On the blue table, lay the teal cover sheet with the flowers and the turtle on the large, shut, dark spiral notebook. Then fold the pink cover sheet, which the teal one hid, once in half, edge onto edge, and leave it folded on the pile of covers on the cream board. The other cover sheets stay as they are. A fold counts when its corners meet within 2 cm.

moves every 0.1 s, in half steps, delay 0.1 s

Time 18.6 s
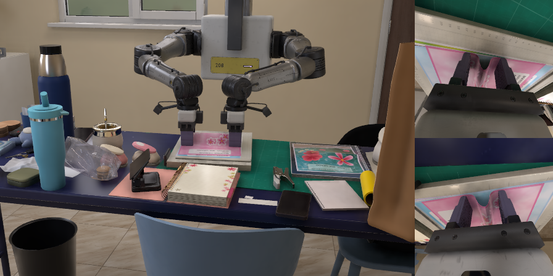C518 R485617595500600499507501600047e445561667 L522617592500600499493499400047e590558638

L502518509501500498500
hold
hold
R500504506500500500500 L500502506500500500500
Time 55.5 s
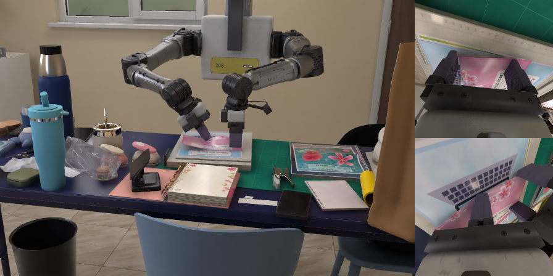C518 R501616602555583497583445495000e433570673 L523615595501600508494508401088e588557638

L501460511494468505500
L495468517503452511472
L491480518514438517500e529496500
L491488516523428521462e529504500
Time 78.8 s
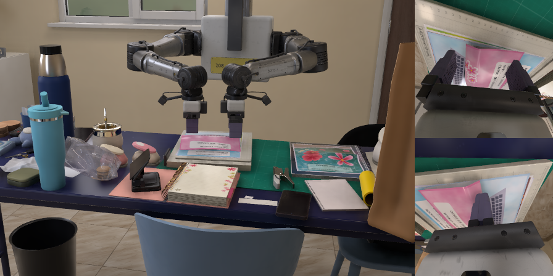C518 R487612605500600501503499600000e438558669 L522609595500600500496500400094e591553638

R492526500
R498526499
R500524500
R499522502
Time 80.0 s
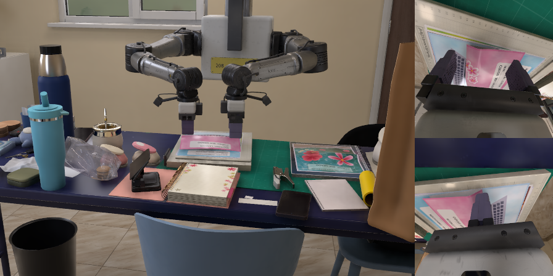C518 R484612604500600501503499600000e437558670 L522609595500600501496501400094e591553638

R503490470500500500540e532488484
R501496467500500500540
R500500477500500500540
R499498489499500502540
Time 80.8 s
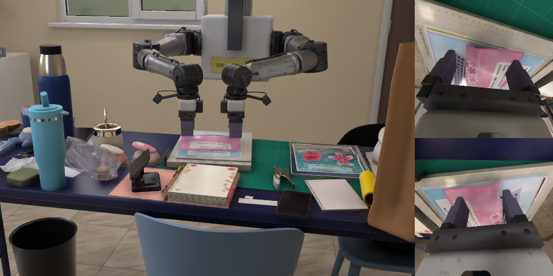C518 R484609596500600501503500600069e444556667 L522609595500600500496500400094e591553638

hold
hold
R496482507 L505484506
R492464514 L509466511
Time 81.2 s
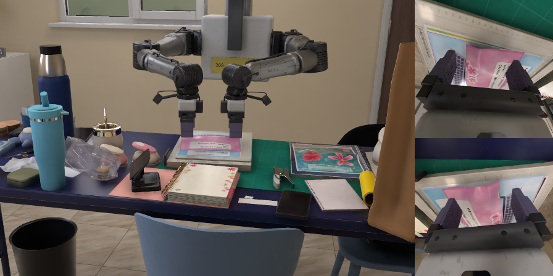C518 R485609596500600500503500600094e444556667 L522609595500600500496500400094e591553638

R486450521 L515448519e529464502
R479442529 L523442530e535458502
R471440543 L531442543
R465446554 L537446552
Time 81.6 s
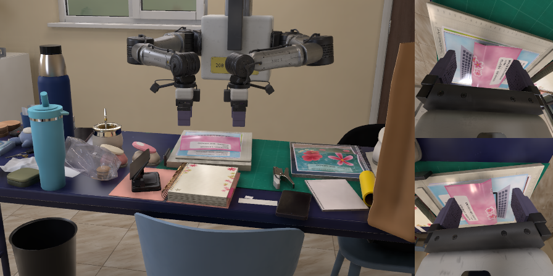C518 R481599601500600500503500600094e437551670 L526599600500600500496500400094e597546639

R464456558 L540452556
R468460553 L537460551
R472466546 L533466543
R474472538e462482529 L527470537
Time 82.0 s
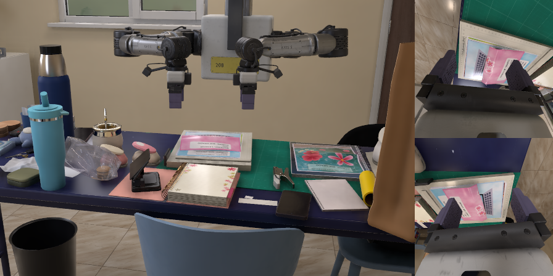C518 R474588613500600500503500600094e424546677 L534588611500600500496500400094e610541641

R478476531e473484521 L523476530
R484482525e480486517 L517482522
R492492514e489496509 L509490513
Re498500501
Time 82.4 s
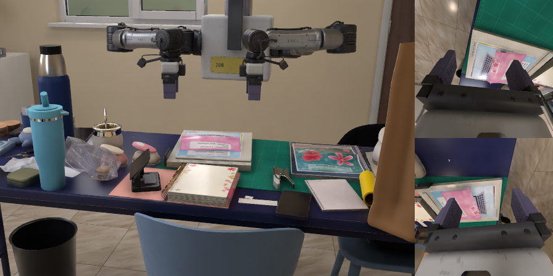C518 R470583620500600500503500600094e417543682 L539583618500600500496500400094e616538643

hold
hold
hold
hold
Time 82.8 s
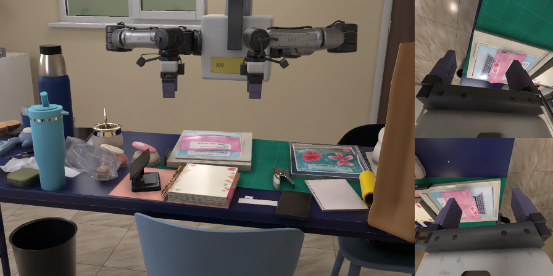C518 R469583620500600501503499600094e417543683 L539583618500600500496500400094e617538643

hold
hold
hold
hold
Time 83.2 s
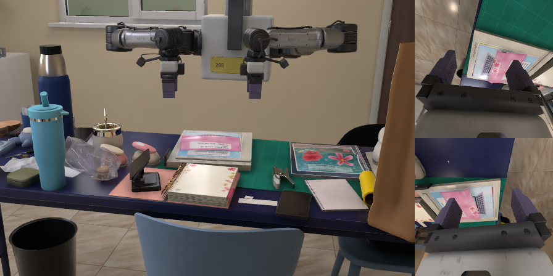C518 R469583620500600501503499600094e417543683 L539583618500600500496500400094e617538643

hold
hold
hold
hold
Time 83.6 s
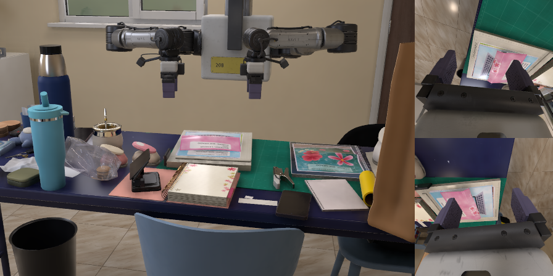C518 R469583620500600501503499600094e417543683 L539583618500600500496500400094e617538643

done
